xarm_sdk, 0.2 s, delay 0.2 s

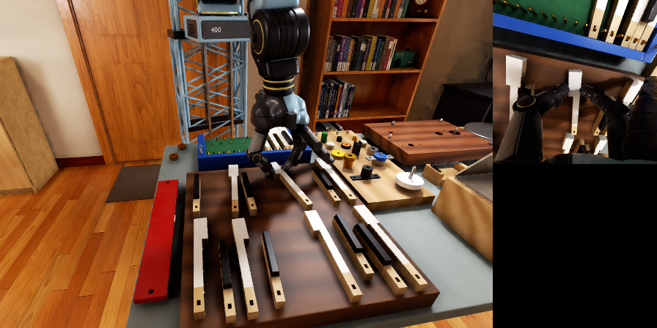R 697 -98 25, 0 8 -100, 10 99 8, 17, tips 0 -22 175, 30 121 160, 0 19 177, -30 117 164. Camera 1136 -387 337, -78 37 -51, 42 91 1
arm.set_servo_cartesian([697.3, -98.3, 25.2, 175.4, -0.2, 174.4])
arm.set_gripper_position(97)
arm.move_thumb(0.0, -22.2, 175.4)
arm.move_index(30.3, 121.3, 160.1)
arm.move_middle(0.0, 18.6, 177.3)
arm.move_ring(-30.3, 116.9, 163.6)

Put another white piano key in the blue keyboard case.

arm.set_servo_cartesian([696.4, -97.7, 38.8, 175.2, -0.2, 174.4])
arm.set_gripper_position(10)
arm.move_thumb(0.0, -9.2, 171.4)
arm.move_index(30.3, 108.7, 169.3)
arm.move_middle(0.0, 0.5, 169.8)
arm.move_ring(-30.3, 108.2, 169.4)
